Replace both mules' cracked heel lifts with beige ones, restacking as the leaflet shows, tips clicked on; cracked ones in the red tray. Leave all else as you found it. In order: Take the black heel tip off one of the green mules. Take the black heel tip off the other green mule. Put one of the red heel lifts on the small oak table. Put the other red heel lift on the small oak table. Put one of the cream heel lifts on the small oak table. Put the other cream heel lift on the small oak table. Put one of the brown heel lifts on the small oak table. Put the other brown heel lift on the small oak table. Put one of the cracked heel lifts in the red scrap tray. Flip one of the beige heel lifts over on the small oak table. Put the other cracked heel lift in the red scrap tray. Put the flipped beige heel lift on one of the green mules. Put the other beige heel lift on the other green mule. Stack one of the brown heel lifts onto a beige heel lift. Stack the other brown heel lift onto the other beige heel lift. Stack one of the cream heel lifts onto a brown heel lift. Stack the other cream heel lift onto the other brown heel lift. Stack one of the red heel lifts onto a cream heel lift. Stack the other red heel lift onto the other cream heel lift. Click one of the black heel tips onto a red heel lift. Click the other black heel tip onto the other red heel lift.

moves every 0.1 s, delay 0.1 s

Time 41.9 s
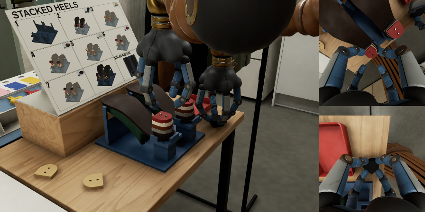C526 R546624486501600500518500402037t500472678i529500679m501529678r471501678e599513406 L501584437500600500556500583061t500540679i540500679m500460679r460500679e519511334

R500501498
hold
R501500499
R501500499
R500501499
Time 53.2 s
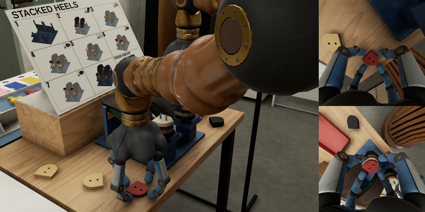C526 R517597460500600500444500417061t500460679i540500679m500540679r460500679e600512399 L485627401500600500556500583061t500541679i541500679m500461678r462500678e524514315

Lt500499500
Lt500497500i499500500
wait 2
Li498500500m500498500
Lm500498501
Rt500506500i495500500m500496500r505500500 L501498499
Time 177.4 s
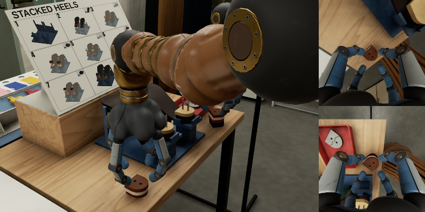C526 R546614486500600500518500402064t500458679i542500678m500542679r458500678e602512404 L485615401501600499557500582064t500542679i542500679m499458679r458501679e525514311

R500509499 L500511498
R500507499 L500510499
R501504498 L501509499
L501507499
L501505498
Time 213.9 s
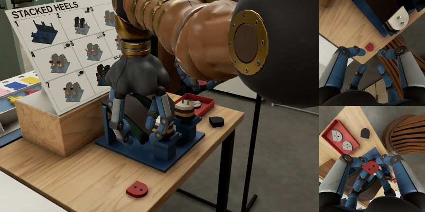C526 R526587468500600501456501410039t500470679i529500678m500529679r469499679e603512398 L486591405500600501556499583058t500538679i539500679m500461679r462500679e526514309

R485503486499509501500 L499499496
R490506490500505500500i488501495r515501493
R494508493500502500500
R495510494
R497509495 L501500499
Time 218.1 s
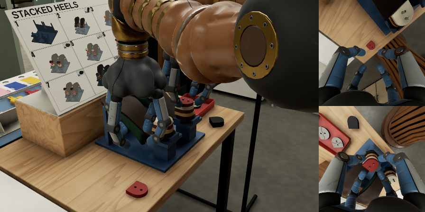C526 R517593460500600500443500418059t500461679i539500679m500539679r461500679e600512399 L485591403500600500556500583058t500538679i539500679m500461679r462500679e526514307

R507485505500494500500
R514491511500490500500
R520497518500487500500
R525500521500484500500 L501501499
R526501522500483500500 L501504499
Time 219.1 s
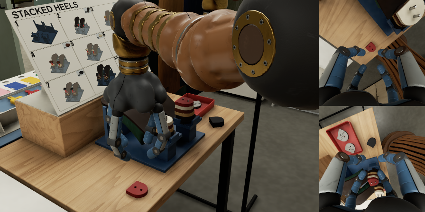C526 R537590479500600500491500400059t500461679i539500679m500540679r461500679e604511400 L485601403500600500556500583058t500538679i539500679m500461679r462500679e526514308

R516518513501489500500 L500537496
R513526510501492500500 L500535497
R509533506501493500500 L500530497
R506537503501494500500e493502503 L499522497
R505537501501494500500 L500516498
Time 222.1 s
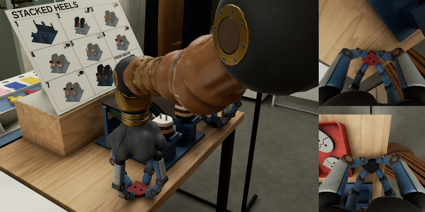C526 R545626486500600500518500402040t500471680i530500680m500531680r469500680e599513406 L484627402500600500556500583042t500531679i531500679m500469679r469500679e523514315

Rt500510495i488500493m500485493r513500493 Lt500496498i495500497m500506497r505500497
Rt500510495i486500493m500484493r514500493 Lt500492496i490500495m500511495r509500495
Lt500490495i487500494m500515493r513500494
Ri487500494 Lt500491496m500514494
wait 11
Lt500493497i490500496m500510496r508501497
Lt500494498i492500497m500509497r506501498
Lt500495498i493500497m500507497r505500498
Lt500496499i494500498m500507498
L501499498i495500499m500506498r504500499
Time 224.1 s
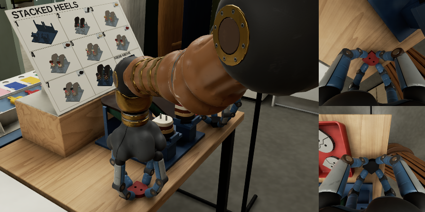C526 R545626486500600500518500402037t500472679i529500679m500530679r470500679e599513406 L484627402500600500556500583040t500530678i530500678m500470678r470500678e524514315

L501496498m500505498
L500494499t500496498i495500498r503500499
L500492500i496500498
L500489499
L501488499
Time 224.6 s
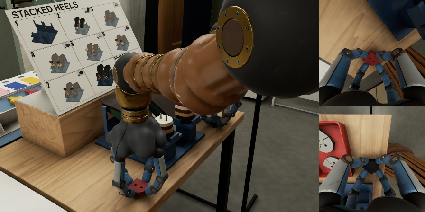C526 R545626486500600500518500402037t500472679i529500679m500530679r470500679e599513406 L485624401500600500556500583041t500530679i530500679m500470679r469500679e524514313

L501490499t500497499
L500493499
Lm501505498
hold
L501499499
Lm500504498
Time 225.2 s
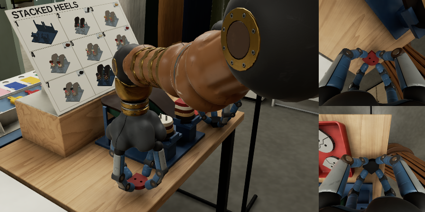C526 R545626486500600500518500402037t500472679i529500679m500529679r470500679e599513406 L485620401500600500556500583041t500531679i531500679m500470679r469500679e525514312

hold
L500496499
L501492500
Rm499485493r513501494 L502486501
L502479502
L502471504
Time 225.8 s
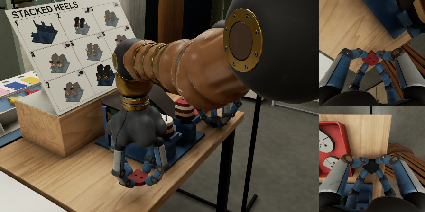C526 R545626486500600500518500402037t500472679i529500679m500530679r470500679e599513406 L485617402500600500556500583041t500530679i530500679m500470679r469500679e525514311

L502466504
L503461505
L504458506
L506461510
L508467515
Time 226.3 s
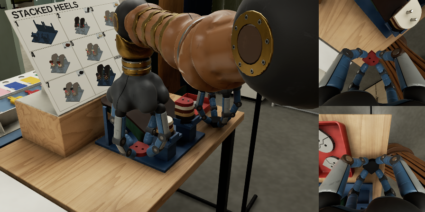C526 R545626486500600500518500402037t500472679i529500679m500530679r470500679e599513406 L486597405499600501556500583041t500530679i530500679m500470679r469500679e526514309

L511476523
L513485529499501500500
L515492533
L517497536
L516499533
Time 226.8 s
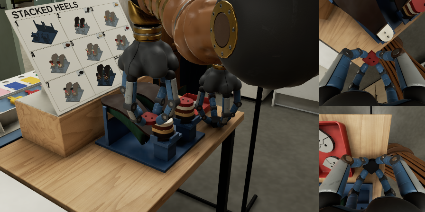C526 R545626486500600500518500402037t500472679i529500679m500530679r470500679e599513406 L492586419499600500557501582041t500530679i530500679m500470679r469500679e523514319

L513499528
L511501521501501499500
L507504514e501497515
L505508509
L505510506
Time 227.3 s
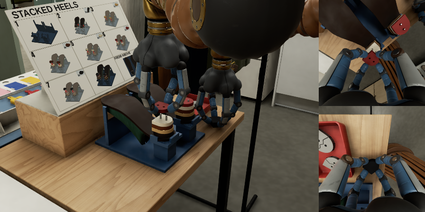C526 R545626486500600500518500402037t500472679i529500679m500530679r470500679e599513406 L499587434500600499557501582041t500530679i530500679m500470679r469500679e520512332

L502509503
L502506502
L501502501
hold
hold
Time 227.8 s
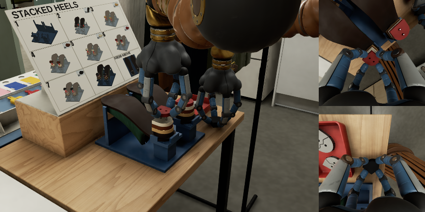C526 R545626486500600500518500402037t500472679i529500679m500530679r470500679e599513406 L500591437500600500557500582041t500530679i530500679m500470679r469500679e521511335

hold
L500500498
L501502498
L501503498
L501502498
L500502498
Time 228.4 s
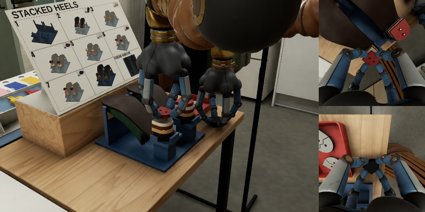C526 R546626486500600500518500402037t500472679i529500679m500530679r470500679e599513406 L500592436500600500557500582041t500530679i530500679m500470679r469500679e521511335

L500503498
L501503499
L501503499
L501504498
L500504498t500496498m501503499
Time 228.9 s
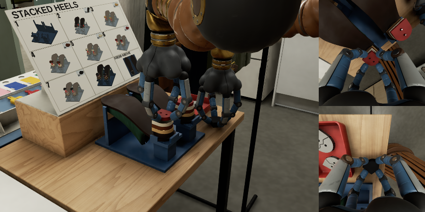C526 R545626486500600500518500402037t500472679i529500679m500530679r470500679e599513406 L500594436500600500557500582041t500530679i530500679m500470679r469500679e521511335

L500502499
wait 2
Lt500498499i497500499r502500499
Lt500499500i499500500m500501500r501500500
Lt500501500i501500500m500499500r499500500
Lt500501500i501500500m500499500r499500500
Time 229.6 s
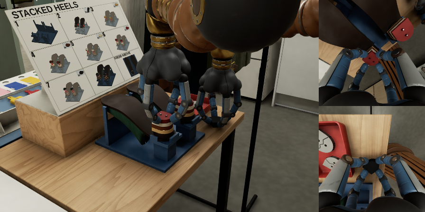C526 R545626486500600500518500402037t500472679i529500679m500530679r470500679e599513406 L500595436500600500557500582042t500531679i531500679m500469679r469500679e520511335

Lt500502500i502500500m500498500r498500500
Lt500503500i503500500m500497500r497500500
Lt500506500i506500500m500494500r494500500
Lt500509500i509500500m500491500r491500500
hold
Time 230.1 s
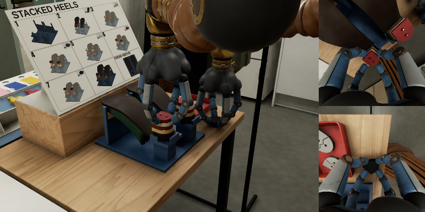C526 R545626486500600500518500402037t500472679i529500679m500530679r470500679e599513406 L500595437500600500557500582052t500536679i536500679m500464679r464500679e520511335

Ri487501494m499486494 Lr495500500
hold
Lt500501500
hold
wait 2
L500496498
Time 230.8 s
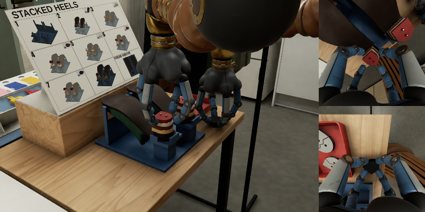C526 R545626486500600500518500402037t500472679i529500679m500530679r470500679e599513406 L500595437500600500557500582065t500542679i542500679m500458679r458500679e520511335

L500492498
L500486498
L500481498
L496479496
L491481493
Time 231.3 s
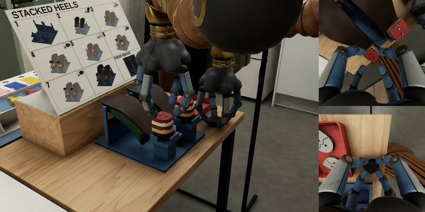C526 R545626486500600500518500402037t500472679i529500679m500530679r470500679e599513406 L500589436500600500558500582065t500542679i542500679m500458679r458500679e521511334

L482484488
L473485482
L467485479
L463483478
L462483476
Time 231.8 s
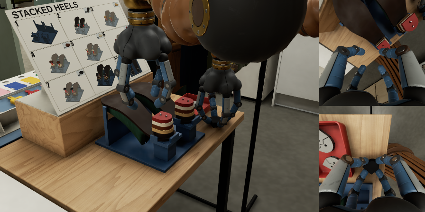C526 R545626486500600500518500402037t500472679i529500679m500530679r470500679e599513406 L486579428500600501558499582065t500542679i542500679m500458679r458500679e520512329

L462482476
L462482476
L463482475
L465484477
L469486480
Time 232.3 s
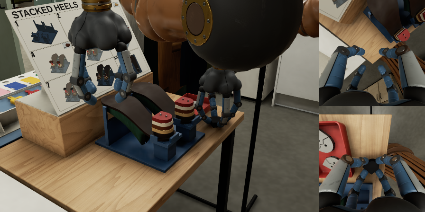C526 R545626486500600500518500402037t500472679i529500679m500530679r470500679e599513406 L465570415501600501558499582065t500542679i542500679m500458679r458500679e518513326

L474488484
L480490487
L487493491
L493496494
L497498496
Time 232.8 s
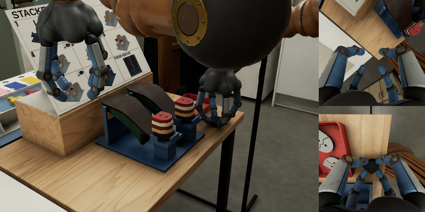C526 R545626486500600500518500402037t500472679i529500679m500530679r470500679e599513406 L453565408500600500558499582065t500542679i542500679m500458679r458500679e515512326

hold
Ri487499494m501486494r513502494
hold
hold
R500496499t500511494i484501492m499482492r517501492
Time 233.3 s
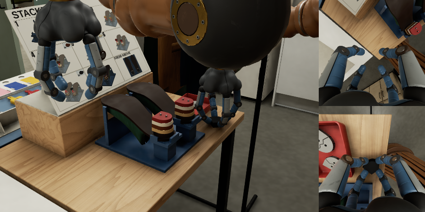C526 R545626486500600500518500402037t500472679i529500679m501530679r470501679e599513406 L453564408500600500557500582065t500542679i542500679m500458679r458500679e515512326

R500492499t500512494i483501491m499481491
R500489499r518500491
R500487499
R500484498500501500500
R499480498500503500500
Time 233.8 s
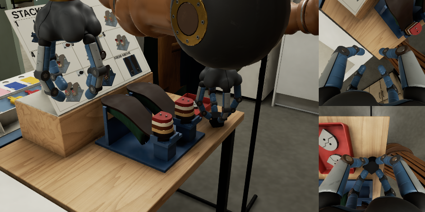C526 R545621486500600500518500402037t500473678i529500678m501530679r470501678e600513405 L453564408500600500557500582065t500542679i542500679m500458679r458500679e515512326

R498474497500505500500
R497468495500506500500
R496461494500507500500
R496457493499509500500
R493458491499509500500
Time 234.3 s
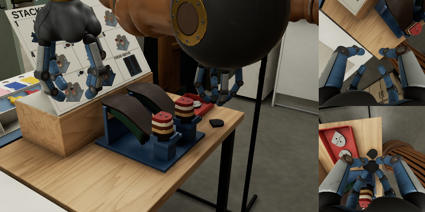C526 R544603484500600501507501400037t500473678i529500678m501530679r470501678e604512401 L453565408500600500557500582065t500542679i542500679m500458679r458500679e515512326

R490462488499510500500
R485470483499511500500
R480480477500512499500e496500495
R474489471500513499500
R469494466499513500500
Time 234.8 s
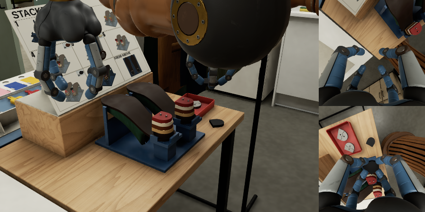C526 R535587475500600501485501401037t500473678i528500678m501530679r470501678e606511398 L453564408500600500557500582065t500542679i542500679m500458679r458500679e515512326

R468497464499513500500
R468499464500513500500
R468499464500513501500
R468498465499513501500
R469499466499512501500i484501492m498481491r518500491
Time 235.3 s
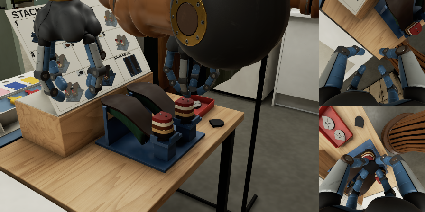C526 R517586455500600501461501408037t500473678i528500678m501530679r470501678e604511397 L453564408500600500557500582065t500542679i542500679m500458679r458500679e515512326

R472500468500512500500
R477501473500510500500
R481501478499508501500
R487503484499505501500
R493506489
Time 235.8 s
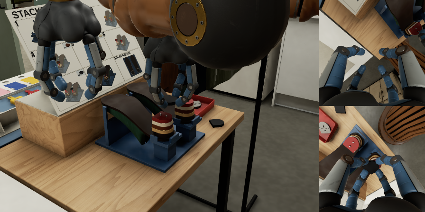C526 R504587440500600500443500418037t500473678i528501678m500530679r470500678e600512399 L453565408500600500557500582065t500542679i542500679m500458679r458500679e515512326

R495509493
R496511494
R497510495
R498507496
hold
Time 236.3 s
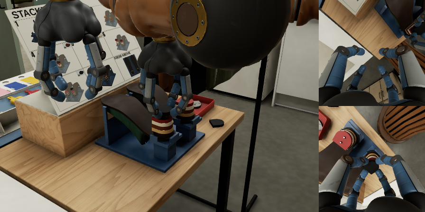C526 R501592437500600500443500418037t500473678i528501678m500530679r470500678e598513400 L453565408500600500557500582065t500542679i542500679m500458679r458500679e515512326

hold
hold
R501499500500501500500
hold
Rm500480491
R501500499
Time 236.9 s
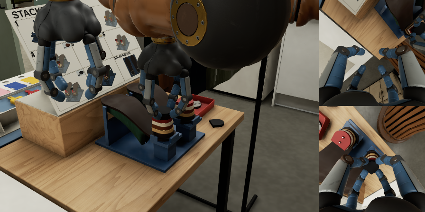C526 R501593437500600500442500418037t500473678i528501678m500530679r470500678e598513400 L453565408500600500557500582065t500542679i542500679m500458679r458500679e515512326

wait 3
R501499499500499500500t499514493i480500490m500475487r522501488
R501500499500498500500t499515493i479500490m500474487r524501488
R500500499500498500500i478500489m499474486
R500500500t499515493
R501501500500499500500
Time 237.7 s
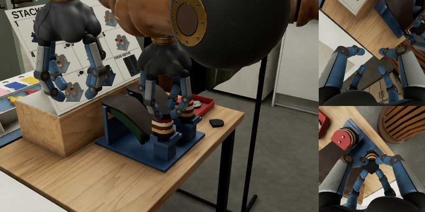C526 R501593437500600500444500417037t500473678i528500678m501529679r471500678e598513400 L453564408500600500557500582065t500542679i542500679m500458679r458500679e515512326

R501501499
R501501499
R501501499
R501501499
R501502499
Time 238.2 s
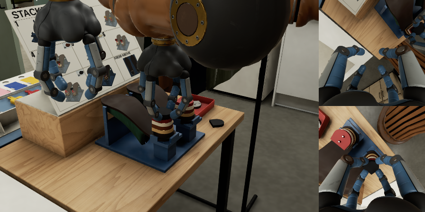C526 R501594437500600500445500416037t500473679i528500678m501529679r471500678e598513400 L453564408500600500557500582065t500542679i542500679m500458679r458500679e515512326

R501502499
R501499499
hold
hold
hold
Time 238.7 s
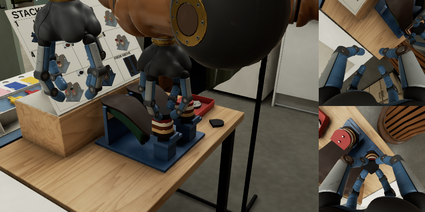C526 R501594437500600500445500417037t500473679i528500678m501529679r471500678e598513400 L453565408500600500557500582065t500542679i542500679m500458679r458500679e515512326

hold
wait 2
R501501499
R501504499
R501505499
R501504500
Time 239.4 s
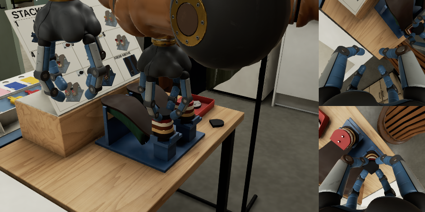C526 R500594437500600500445500416037t500473679i528500678m500529679r471500678e598513400 L453564408500600500557500582065t500542679i542500679m500458679r458500679e515512326

R501503500
R502504499
hold
hold
R501505500500500500500
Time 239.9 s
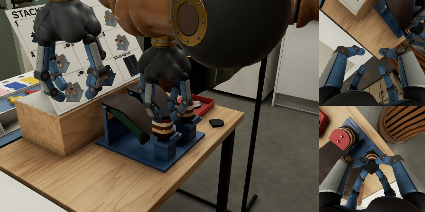C526 R500595437500600500445500416036t500473679i528500678m501529679r471500678e598513401 L453564408500600500557500582065t500542679i542500679m500458679r458500679e515512326

Rt499515492i479502489m498475487
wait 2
R501501500
R501503500
hold
R502502499
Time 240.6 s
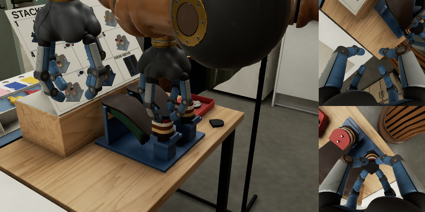C526 R500595437500600500445500416036t500473678i528500678m500529679r471500678e598513401 L453565408500600500557500582065t500542679i542500679m500458679r458500679e515512326

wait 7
R501501499
R501500499
R502499499
hold
R501499500
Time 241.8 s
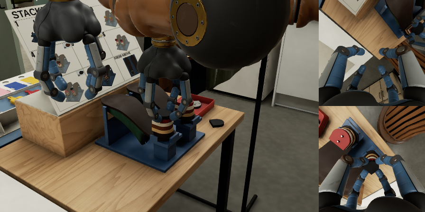C526 R500595437500600500445500416037t500473678i528500678m500529679r470500678e598513400 L453565408500600500557500582065t500542679i542500679m500458679r458500679e515512326

Rt499515493i479501490r524500487
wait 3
R501499499
hold
hold
R501498499
R501497499
hold
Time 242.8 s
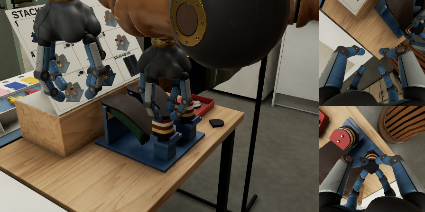C526 R500594437500600500445500416037t500473679i528500678m500529679r470500678e598513401 L453564408500600500557500582065t500542679i542500679m500458679r458500679e515512326

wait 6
R501499499
hold
hold
hold
Rt499510496i487501494m499485493r515500493
Rt500502499i498500499m500497499r503500499
Rt500499500i501500500m500501500r499500500
Rt500498500i501500500m500501500r499500500
Ri502500499m500501499r499500499
Rt500498499m500502499r498500499
Rt500493500i507500500m500507500r493500500
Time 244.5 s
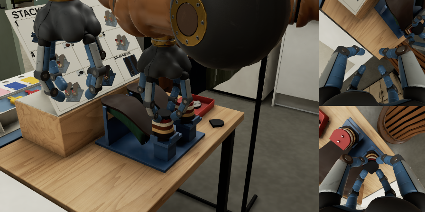C526 R500594437500600500445500416042t500470679i531500679m500532679r468500679e598513401 L453564408500600500557500582065t500542679i542500679m500458679r458500679e515512326

Rt500492500i507500501m500507500r492500500
Ri506500501r495500500
Rt500497500r499500500
hold
hold
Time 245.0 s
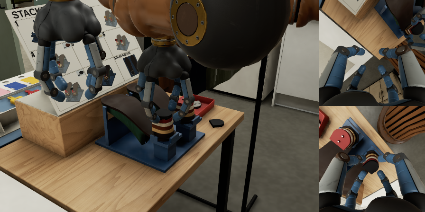C526 R500594437500600500445500417058t500461679i538500679m500539679r461500679e598513401 L453564408500600500557500582065t500542679i542500679m500458679r458500679e515512326

R501498499
R501494499
R502490500
R502485500
R504484502500499500500
R509488508500496500500
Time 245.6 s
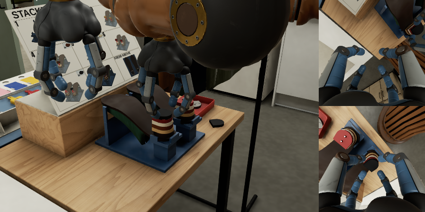C526 R501590437500600500445500417058t500461679i538500679m500539679r461500679e598513400 L453565408500600500557500582065t500542679i542500679m500458679r458500679e515512326

R515492515500493500500
R522496523500491500500
R528499529500489500500
R532500534500487500500
R534500536501486500500
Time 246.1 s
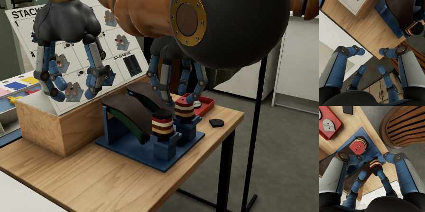C526 R510586447500600500458499409058t500461679i538500679m500539679r461500679e603512398 L453565408500600500557500582065t500542679i542500679m500458679r458500679e515512326

R534501536501485499500
R535500536501485499500
R534500536500486500500
R534502536501486500500
R531506533501486500500e497501503
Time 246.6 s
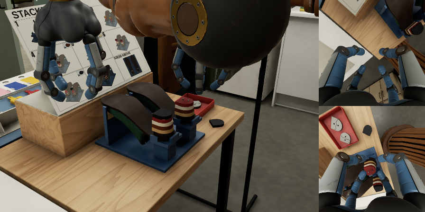C526 R529587468499600499485499401058t500461679i538500679m500539679r461500679e607511399 L453564408500600500557500582065t500542679i542500679m500458679r458500679e515512326

R527512527501487499500
R521520520501490499500
R514527513501493500500
R509534508501495500500
R507539505501495500500
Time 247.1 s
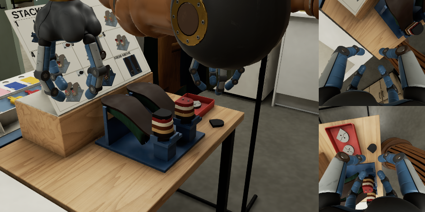C526 R542596483500600499507499400058t500461679i538500679m500539679r461500679e605512401 L453564408500600500557500582065t500542679i542500679m500458679r458500679e515512326

R506540504501495500500
R505537502501495500500
R504531501501496500500
R504525501502497500500
R503518500
